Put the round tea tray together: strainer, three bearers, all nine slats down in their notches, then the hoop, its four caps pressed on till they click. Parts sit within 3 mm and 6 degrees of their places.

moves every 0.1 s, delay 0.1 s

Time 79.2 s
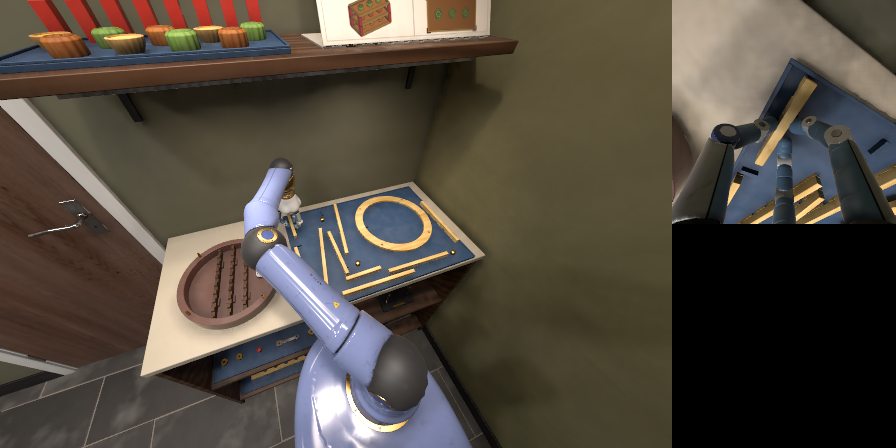C547 R459661403501600500595499531016t500483646i512508646m487509645e464596322

R500488500
R500479499500498500500
R498472498500495500500
R494471497500490500500i500498499m500498500
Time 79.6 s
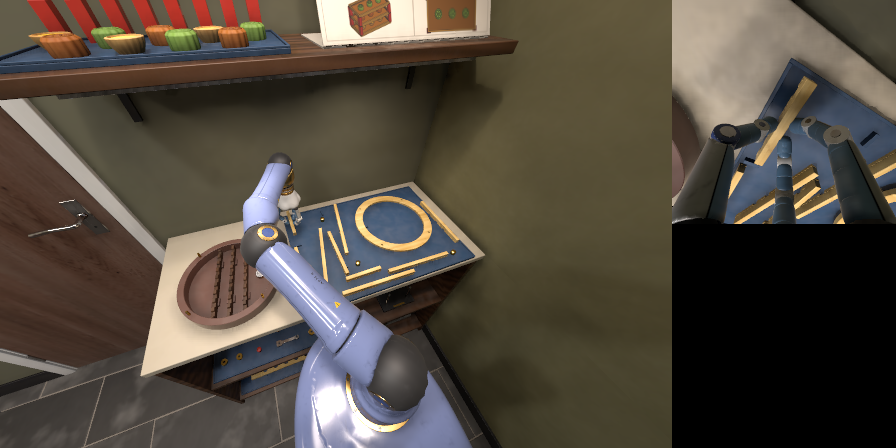C547 R459653403501600500594499534015t500483647i512508646m487508646e465592322

R490473494500485500500
R486477490500482500500e498491493
R482482487499481500500
R479486485499481500500
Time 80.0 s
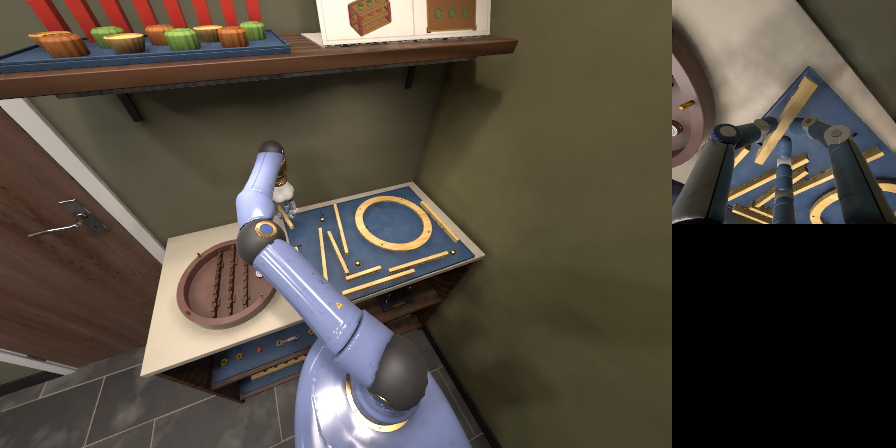C547 R453643399501600501583499556016t500483647i512508646m486508646e464588319

R477490485500481500500t500504498m501497499
R477492484500481500500
R476494484500481500500
R476496485499481500500i500497500
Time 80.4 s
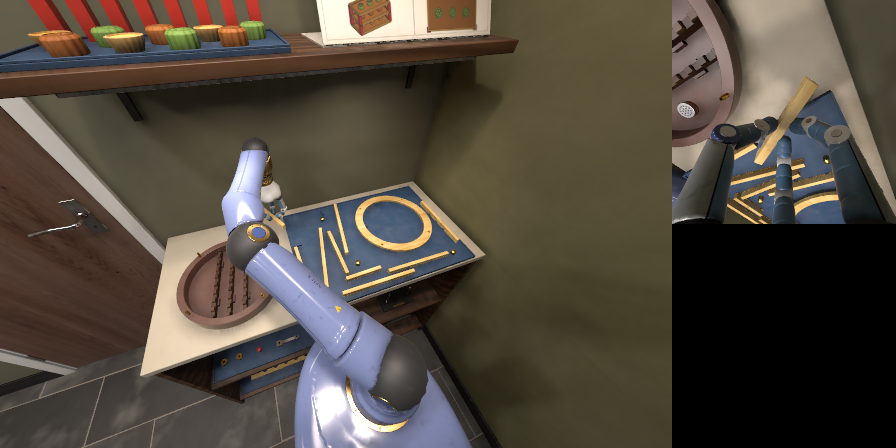C547 R444639393501600501565499576015t500483646i512508646m487508646e462585314

R475497485499481500500e494502491
R476498485500481501500
R476499484500481501500
R476500484500481500500
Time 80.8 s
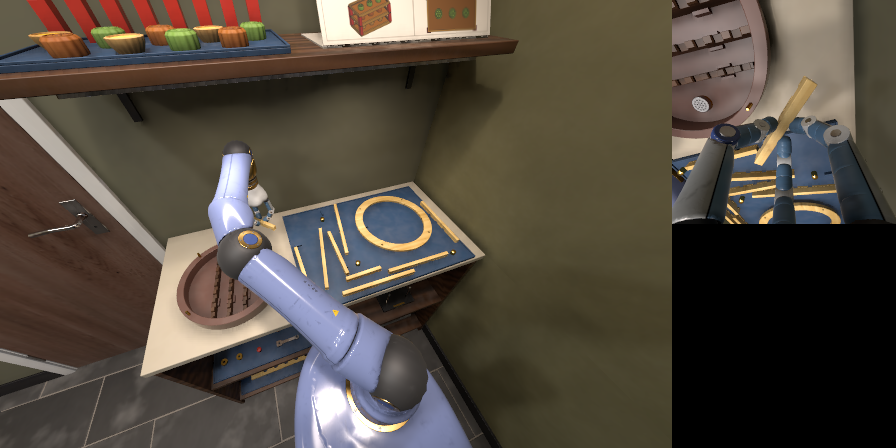C547 R433639387500600501541499591015t500483646i513508646m487508646e459585310

R476500484500481500500
R476500484500481500500
R476500484500481500500
R476501484500481500500
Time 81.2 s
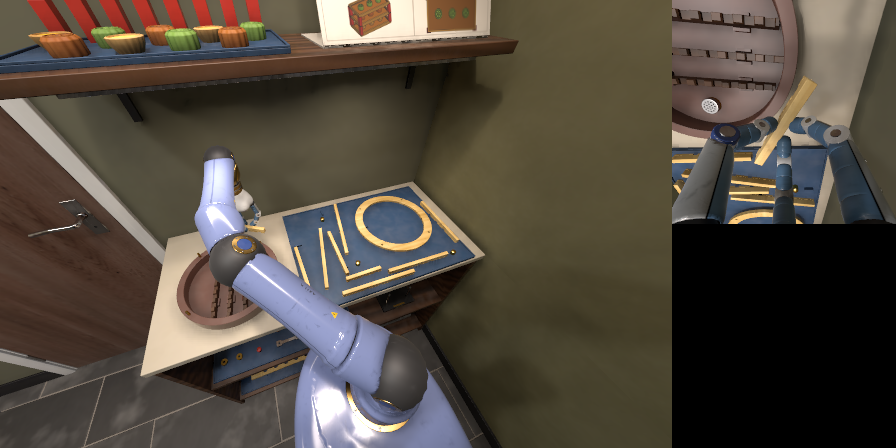C547 R423639380500600501515499599015t500483646i513508646m487508646e457585307

R476502484500481501500
R476503484500481501500
R476504483500481500500e494508495
R480509486499484500500
